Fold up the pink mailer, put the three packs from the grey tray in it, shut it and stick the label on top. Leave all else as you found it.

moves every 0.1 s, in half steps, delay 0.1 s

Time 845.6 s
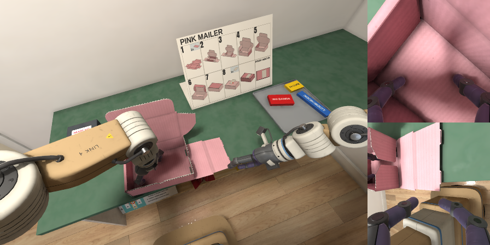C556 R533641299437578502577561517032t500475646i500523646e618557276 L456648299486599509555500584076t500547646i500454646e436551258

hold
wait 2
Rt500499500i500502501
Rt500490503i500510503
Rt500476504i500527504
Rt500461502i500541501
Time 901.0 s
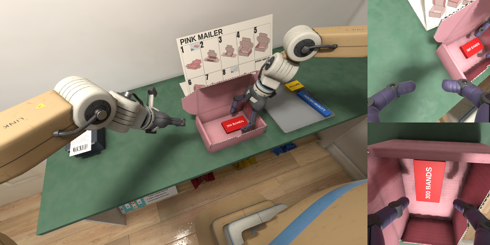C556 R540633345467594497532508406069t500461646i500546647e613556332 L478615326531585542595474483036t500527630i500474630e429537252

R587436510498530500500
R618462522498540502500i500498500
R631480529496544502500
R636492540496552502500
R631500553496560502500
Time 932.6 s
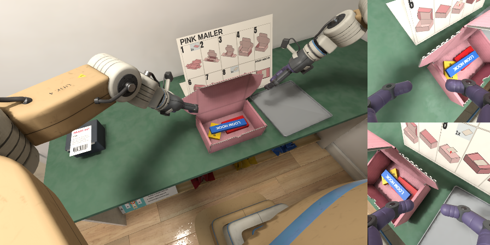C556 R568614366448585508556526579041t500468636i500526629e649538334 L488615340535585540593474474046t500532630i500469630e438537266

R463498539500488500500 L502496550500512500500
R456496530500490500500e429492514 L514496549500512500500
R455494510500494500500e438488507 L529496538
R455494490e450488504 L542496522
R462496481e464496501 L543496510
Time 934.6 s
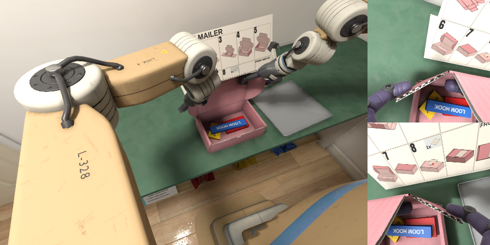C556 R551614367471585545596527510046t500469630i500532630e625538336 L500614349494585552581474552045t500530630i500469630e459540284

R467500471500542498500t500502499e400494479 L542498498500458500500i500504500e595486536
R476498480500524498500t500499500i500497500e437488485 L530498499498476502500t500501501e564492525
Rt500496501i500504502e473496492 Li500501500e531500509
Lt500502501
Ri500505501 L502498498500500500500
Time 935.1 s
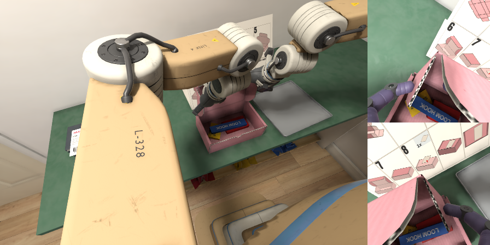C556 R547614363484585550595526486043t500470630i500530631e608537333 L506615349480585549565474571040t500528629i500472630e477537292

Rt500498500
hold
hold
Ri500499500 L502498498t500501500
R507498491 L499498490500502500500i500500501
R524496478500498500500t500499501i500498500e516488505 L493498468500506500500e481486494
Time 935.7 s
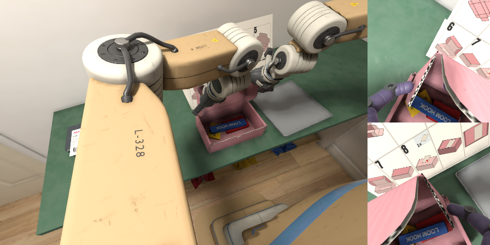C556 R547614363484585550596526486049t500468630i500534631e607537333 L506615349481585549565474571041t500529629i500471630e477537292

R537496465500492500500i500497499e529474508 L490498451500510500500e471470490
R544494454500486500500e535466509 L493496438500516500500i500501500e467464489
R550494451500480500500t500501500i500497499e551474510 L490498435498524500500t500502501i500498500e458470484
R567498462500470498500 L468498431498530500500e425482464
R583500483498464498500 L442496435498534500500e390494437
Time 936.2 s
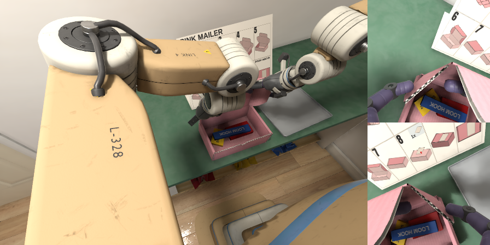C556 R556614353478585549596527497048t500467631i500531631e616531335 L504615337487585551575474561043t500530630i500471631e468530289

R599502503498462500500i500501500e672522497 L415496443496538498500e363502401
R594502524488474503500i500501500 L409496464491526489500
R566500540462506507500 L427494494475494470500
R534494549441532511500 L445496519460466455500
R506494550433548510500 L467496533453452450500
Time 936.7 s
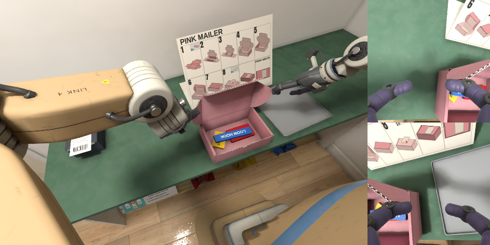C556 R578615355467589532595530512047t500468630i500531630e652534333 L485614325507589544582470548046t500532630i500469631e439530267

R490496543432554508500 L479498538454446452500
R485496539434556508500 L487498539454442452500
R485498535436556508500 L491500535454444454500
R486500529438554507500e397510511 L493500531458448457500
R488502529442552507500e378512501 L492500529461450461500
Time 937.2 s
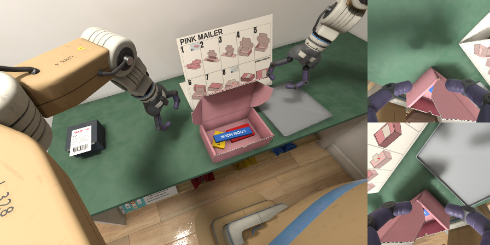C556 R576615367464593490581526448047t500468630i500531630e639535336 L480615335535593513532475592046t500532630i500469631e445534274

R489498533448548506500e377530491 L492500527463452463500e582522561
R487494533455546508500e402562484 L492498529467454465500e581532551
R492492519464534505500 L492494523475466472500e559544533
R500496500480516502500 L499492506487484485500e531532515
Le510514503
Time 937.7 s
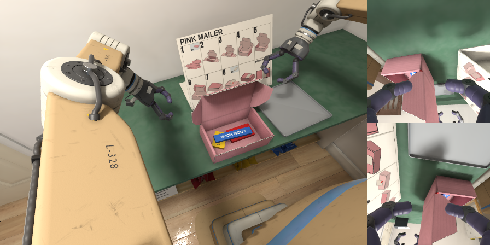C556 R572615376449579467550496413047t500468630i500531630e614546334 L478615344561579504486505599046t500532630i500469631e462541286

hold
L501498494
hold
hold
L505496492
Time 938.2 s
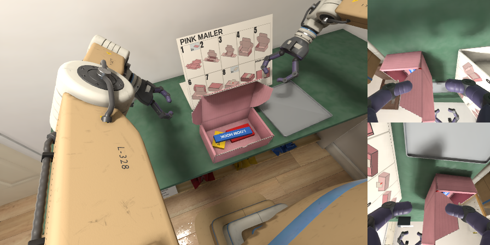C556 R572615376448578466548494413047t500468630i500531630e614547334 L478615344563578504485507599046t500532630i500469631e463542286

L505496490
hold
hold
hold
R500496480498500502500t500496505i500506507e508492503 L513496487500500498500t500504505i500494506
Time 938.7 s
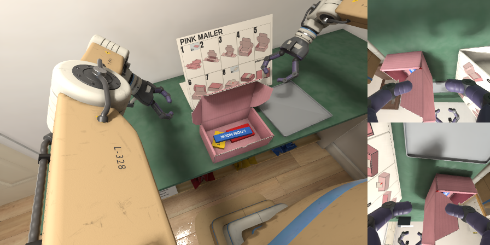C556 R573615376448578466548494413047t500468630i500531630e614547334 L478615343563578504485507599046t500532630i500469631e462542286

R499494466496502504500e523476508 L522494480500500496500
R497492460494502505500e529476508 L526494476499500494500
R497494460494500505500e527486506 L526496474499500492500
R497496460494500505500e524494504 L524498476499500492500
R497494462496500504500e524498502 L524498478499500494500
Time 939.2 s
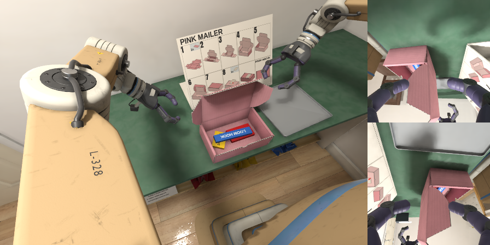C556 R571615367444574463548492412057t500464636i500537637e622541336 L484615339567574503485508599056t500536635i500463637e456541283

R500494474498500502500 L517498484
Rt500498501 L507496491500500498500
Lt500501500
L501498494
Lt500501501
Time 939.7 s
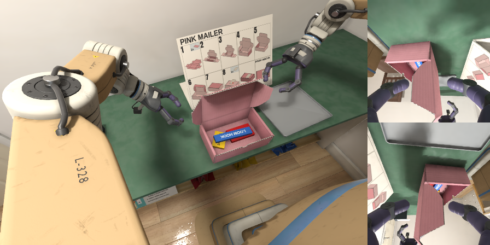C556 R571614365444573462548491413058t500463636i500537637e625541336 L486615337568573503486509599057t500536635i500463637e454541281

Lt500501501
R501496492 Lt500501501
R501496490
hold
hold
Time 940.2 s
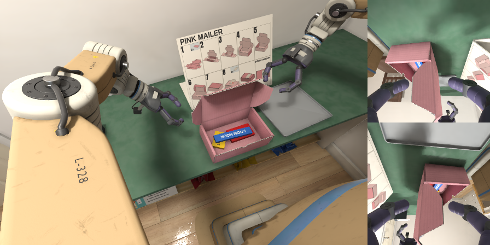C556 R571614364444574462548491413058t500463636i500537637e626541336 L486615337568573503486509599058t500537637i500463637e454542281

R501496494
hold
R489496491498500502500 L516496499500500498500
R468496483498500504500 L539498505500500496500
R460498477498502504500 L549498504501498494500
R465498471497502506500 L548496494501498494500
R469496467497502506500 L541494486501500494500
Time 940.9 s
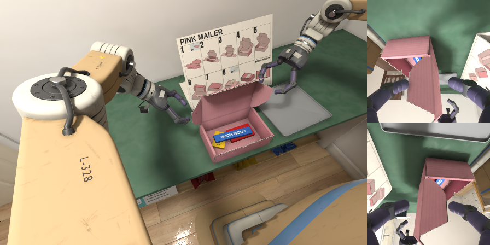C556 R565614362442572461548491413058t500463636i500537637e624542336 L492615339570571504486509599058t500537637i500463637e455543282

R471496466499500506500 L541494488501500494500
R469496471498502504500i500499500 L542496494501498494500
R468494479496506504500 L540494501502496496500
R466494483496508504500 L539494507500492496500
R463492485498512504500 L539494513500486496500
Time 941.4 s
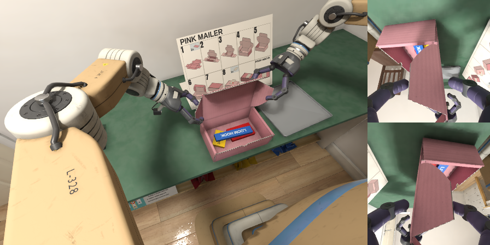C556 R556614356438568461546491412058t500462637i500537637e628546336 L503614338573568505485509598058t500537637i500463637e452547279

R461492489500518502500 L536494517502482498500
R462492497500522500500 L530494519502480500500
R472494500500518500500 L523496516500482500500
R488494497 L513496507
hold
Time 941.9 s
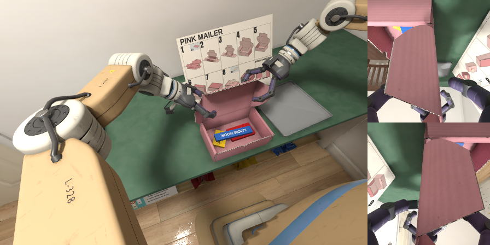C556 R546613355432567470532491406058t500462637i500537637e630550335 L512614343573567517470510595058t500538637i500463637e452552278

hold
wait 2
R502498498
L498496498
R502498498
hold
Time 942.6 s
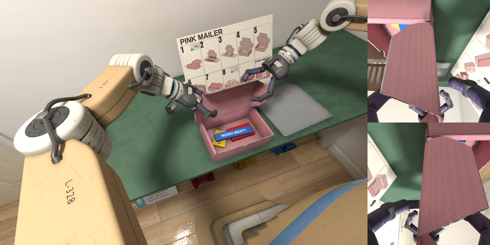C556 R545613355432567471532491406058t500462637i500537637e631550335 L512613344573567517469510595058t500538637i500463637e452552278

hold
R522496494500502500500 L484496481500502500500
R546498494 L463496467500504500500
R556500495 L453498468498506502500
R554500499500500498500 L452500474498510502500
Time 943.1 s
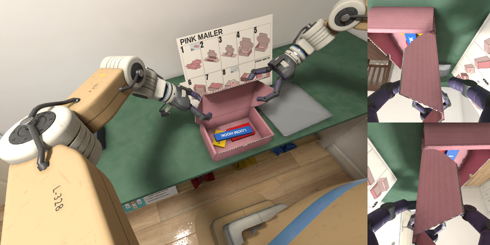C556 R552613355431567471531491405058t500462637i500537637e636551335 L507613340573567516471510595058t500538637i500463637e448551275

R553500505500496498500 L448502478498516502500
R549500508500492498500 L450504480498524502500
R541500508500488498500 L461504491498528504500
R531498505500486498500 L471502509500530504500
R527498506502484498500 L471496517503532506500
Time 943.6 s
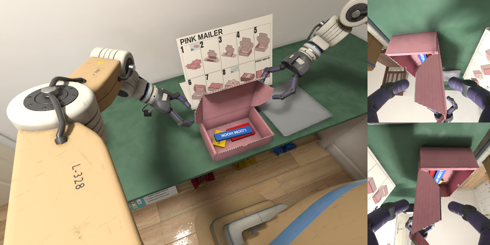C556 R564614357434568467537491407058t500462637i500537637e641548334 L494615337573568501489511599058t500538637i500463637e454545281

R525502508502478498500 L479488510503528508500
R513504515502474498500 L494492497500516504500
R506500528504472496500 L499498492
R506492524506472495500
R506490505504480496500
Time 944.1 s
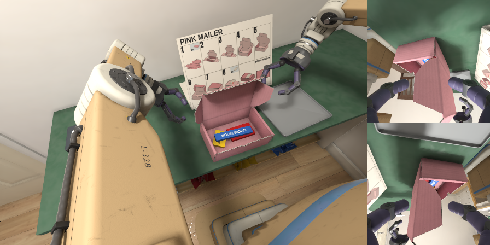C556 R569615363445570455556491418058t500462637i500537637e620544335 L490615339570570489506510599058t500538637i500463637e469546289

hold
R503498492
hold
hold
hold
R501496490 L503496490
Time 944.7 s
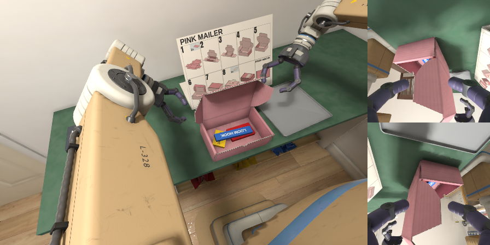C556 R570614364448571452560491421058t500462637i500537637e615545334 L490615339570570490505510599058t500538637i500463637e469546289

L505496490
hold
hold
R489498493502496500500t500501499i500497495 L510498499502504502500t500499499i500504495
R479500492502490500500t500510495i500495498 L518502504502508502500t500491495i500505498
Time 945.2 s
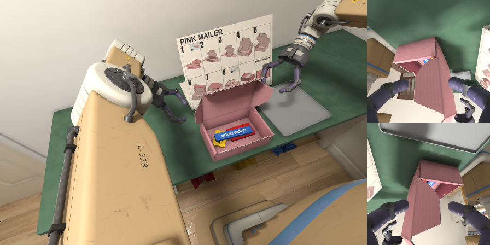C556 R570614363448571452561491421058t500462637i500537637e615544335 L490615339570571489506509599058t500537637i500463637e468545288

R477502492502488500500t500507498i500491498 L523502506500510500500t500493498i500509499
R479502492502490500500t500500498i500496496 L522500504500512500500t500499498i500504496
R489500491500494500500t500504497 L516498497t500496497
hold
Rt500501497i500497499 Lt500499497i500503499
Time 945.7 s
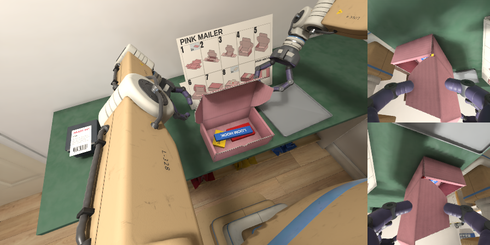C556 R564616363453572448567491427043t500470632i500529631e608550332 L494616341568571484514509599043t500530632i500471631e475552290

Rt500499499 L501496492t500501499
Rt500504499i500495499 Lt500495499i500504499
Rt500511496i500489495 Lt500489497i500511496
Rt500504499i500496499 Lt500497499i500504499
Rt500498501i500502501 Lt500502500i500498501
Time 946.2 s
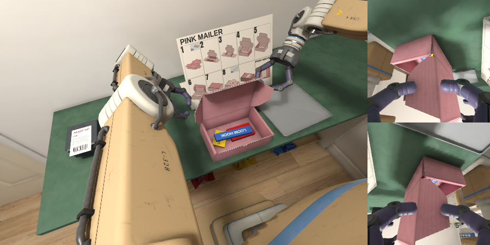C556 R564616363453571448567491426026t500478628i500521628e608551332 L494616341569571484514509599026t500522628i500479628e475552290

R503494490 L503494490t500505502
L505494488i500496502
hold
L503494490
hold
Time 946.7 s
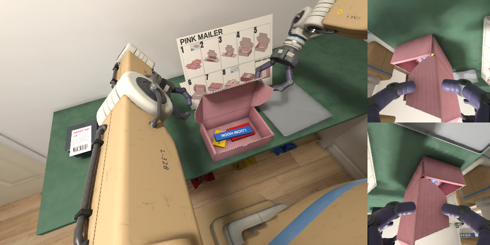C556 R565616363453571448567491426036t500473630i500526630e609550332 L494616341569571484513509599036t500527630i500474631e475551290

hold
R485494485 L520494496
R468492481502498502500e488494497 L538494499500498502500e506486505
R468494475500500502500e494486501 L540494495502496500500e494474503
R477496472498506502500e502484504 L535494491502492496500
R481494471498516504500e521476510 L531494487500484496500
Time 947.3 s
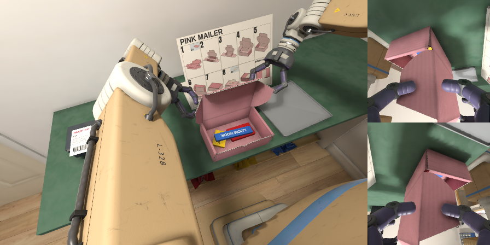C556 R558615360452571448567492426036t500473630i500526630e607548332 L501616342569571486511508599036t500527630i500474631e475547291

R483492469498522504500e541478514 L529494485500476496500
R481490471496526502500e553492513 L531490489500474496500
R480492474496526502500i500500501e557512509 L532490493500474496500
R476492480496524504500 L530492497500476496500
R475494484498526504500 L528492502500476496500
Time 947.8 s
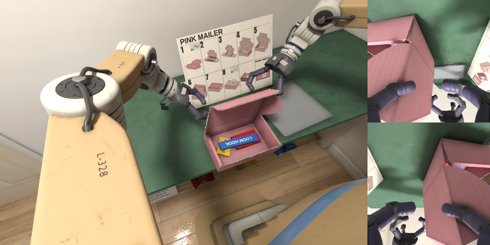C556 R552614354440568458550491414036t500473630i500526631e621544335 L509614341573568502489509599036t500527630i500474631e461545285

R475494486500528502500 L528492504500472498500
R477492490500528500500 L525492506502472498500
R485494493500520500500 L514494503502482500500
L504496500500492500500
Ri500500499
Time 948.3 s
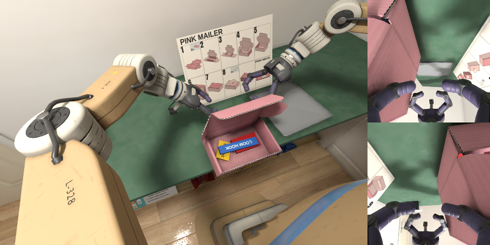C556 R546613353432567472531491405036t500473630i500526631e634552335 L515613342572567517470509595036t500527630i500474631e452552277

hold
hold
R502496496
R502496498
R500498500 L500500500
R500498500
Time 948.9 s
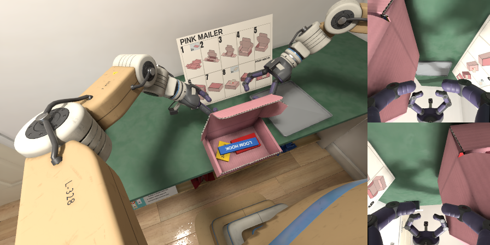C556 R547613353431567472531491405036t500473630i500526630e634552334 L515613343572567517469509595036t500527630i500474631e451552277

hold
hold
R500496498 L500496498
R497496506 L497498506
R493498517 L495498516
R492498523 L492496523
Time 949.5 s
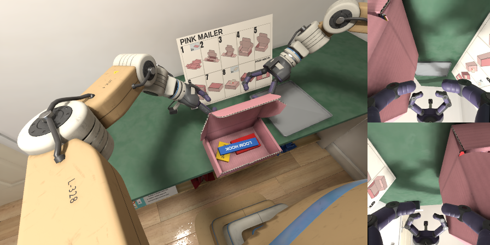C556 R546613355431567472531491405036t500473630i500526630e630551335 L514614345572567517469509595036t500527630i500474631e454552279

R494496523 L490496523
R500496524 L486496519
R510498521 L479496512
R532496519 L461496495
R556498517 L446498479
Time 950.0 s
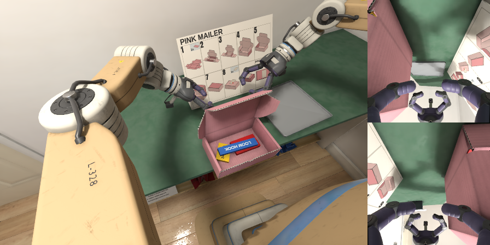C556 R546614362431567471531491405036t500473630i500526630e624548335 L510614350573567517469510595036t500527630i500474631e459549283

R563496515 L439498469
R559494513 L443498469
R537496507 L466498477
R514496499 L491498489
hold
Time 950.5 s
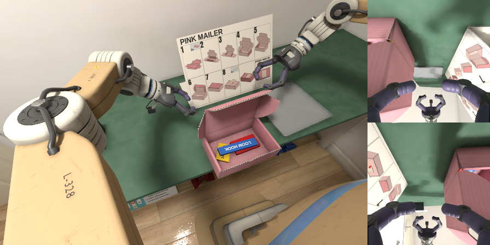C556 R559613367431567472530491405036t500473630i500526630e630546336 L496614345572567517469509595036t500527630i500474631e451548278

hold
hold
hold
R499498494
R499498492
hold
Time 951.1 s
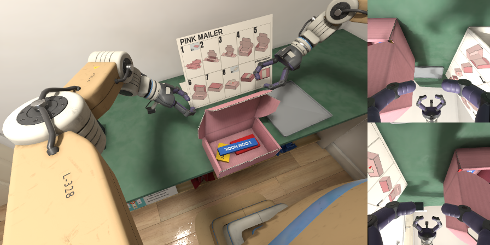C556 R559613367432567472531491405036t500473630i500526630e630546336 L496614345572567517469509595036t500527630i500474631e451548278

R501498494
hold
hold
R524520476504498504500 L487512467504500500500
R546542456507496507500 L473528438508498499500
R558548449509496507500 L468534427508496499500
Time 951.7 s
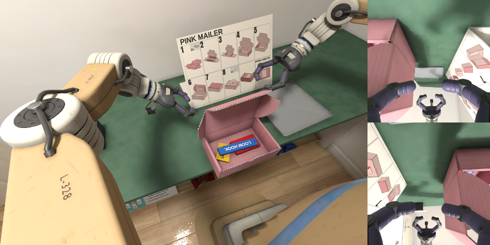C556 R561616365431567472531493405036t500473630i500526630e634548335 L495615343572567518469508595036t500527630i500474631e449549276

R554548451509496507500 L470534428508496499500
R544550448505496506500 L474534432508496499500
R533554443502498504500 L480538431508496499500
R523550440 L496542436
R515548437 L511546437
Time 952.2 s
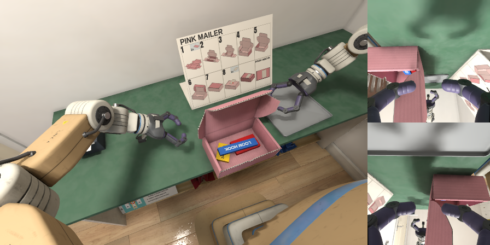C556 R573630351429565474535500406036t500473630i500526630e654560328 L487626324571565526465501594036t500527630i500474631e434558254

R501544440 L521546440
R487540445 L529546445
R473536448 L539542461
R466532455 L548540476502500500500
R478518474 L555534487
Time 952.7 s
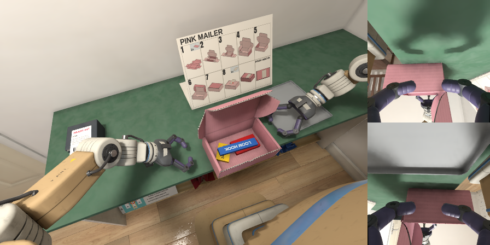C556 R572643336428565474535500406036t500473630i500526630e659568322 L493639310572565526465501594036t500527630i500474631e432565244

L552528494
L534516497
R502496498
hold
hold
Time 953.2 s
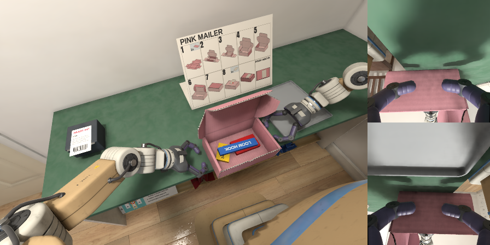C556 R569645333428565474534500406036t500473630i500526630e658571321 L503646308572565527465500594036t500527630i500474631e435570245

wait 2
R500498500 L502496500
R500498502 L500496502
R502498502
hold
L502498498
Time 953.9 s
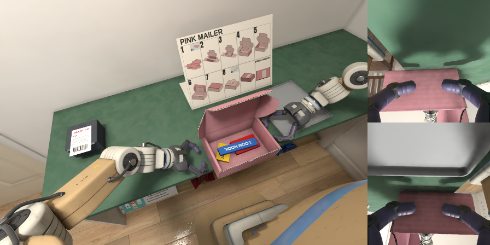C556 R569645333428565474535500406036t500473630i500526630e657571321 L503645309572564527465500594036t500527630i500474631e436570245

hold
R496498496 L506498499
R483500491 L518500504
R473500486 L529500508
R473498486 L527498508
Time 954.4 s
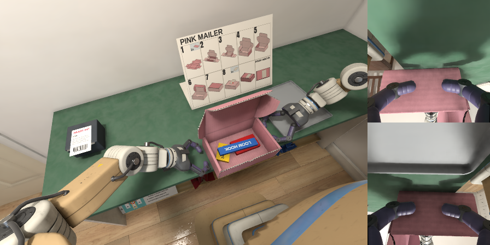C556 R566646332428565474534500406036t500473630i500526630e655572322 L507646310572564527465500594036t500527630i500474631e437572247

R479498492 L521498508
R490498503 L507498513
R493496513i500500501 L500498520
R490496521500502500500 L497498530500502500500
R488496527 L495498539500504500500
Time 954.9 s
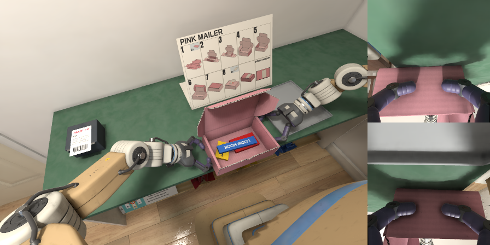C556 R563646334428565474534500406036t500474629i500526630e653572322 L508646314572565526466500594036t500526630i500474630e439572250

R489496533500502502500 L496498543500504500500
R489496535500504502500t500499501i500501501 L496496547t500501500
R489496533 L496496545500502500500
R488496529502502500500 L497496540500504500500i500499502
R488496525502502500500 L501496534
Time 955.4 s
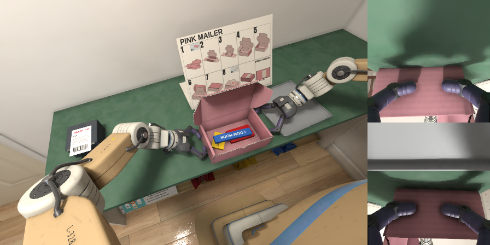C556 R561646344427564476531500405035t500474629i500526630e647571325 L506646325573564523469501595036t500527630i500475630e444571260

R489496517500502500500 L502496524t500501501
Rt500499502 L503496512i500498502
R494494497i500502502 L506496503502500500500
Li500498503
Li500497503
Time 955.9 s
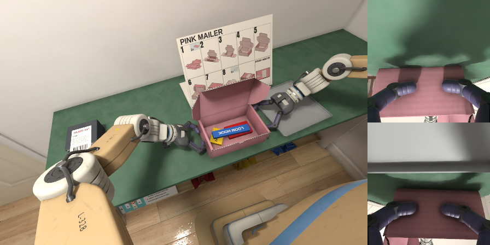C556 R560646347427565477530500405035t500474630i500526631e643570326 L505646330573564523470500595036t500527630i500475630e448570265

R500494498 L502494498
R519490506 L482492496500502500500
R542480516t500498501i500502501 L457484492
R558464523t500500499i500500499 L439466487t500499500i500500499
R559448527500504500500 L437446487500498500500i500501499
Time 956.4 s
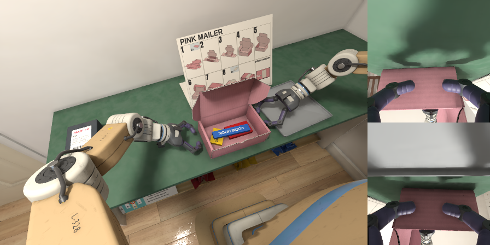C556 R568642351427565477530500405038t500472631i500527632e648567327 L496643329573565522470500596039t500527630i500472632e444567263

R547436532498512498500i500499499 L439434495498490500500i500502498
R527432536496520496500 L455430508496480500500
R504428542495532494500 L472426527492468501500
R486424545493542493500 L486422543490458503500
R480428546493546493500 L490424547490454503500
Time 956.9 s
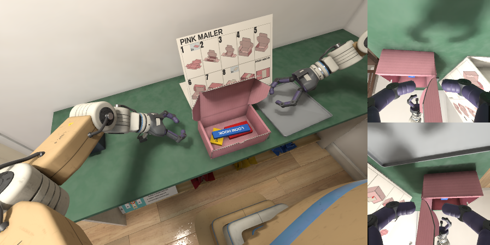C556 R574626361426567491510497401037t500473630i500526631e658560326 L485626333567567534452504588036t500526630i500474631e436560257

R479436540495540494500 L490434541492458501500
R488462521498522498500 L494460523496476500500
R496486504
hold
R502496498500500500500 L502498498
hold
